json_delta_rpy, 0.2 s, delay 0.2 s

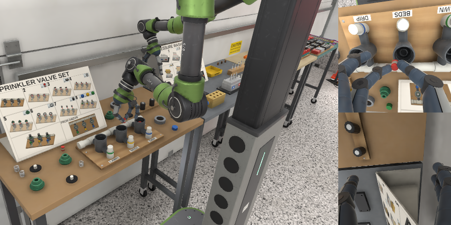R 643 -224 171, 0 0 -100, 100 0 0, 126, tips 0 -75 146, 12 74 147, -12 74 147. L 379 195 121, -1 -10 -100, 17 98 -10, 26, tips 0 13 146, 12 -49 147, -12 -11 147. Camera -433 893 792, 55 -67 -50, -73 -67 11

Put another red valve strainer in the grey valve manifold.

{"left": {"position": {"x": -0.2, "y": 1.6, "z": -1.5}, "grip": 0.08}}
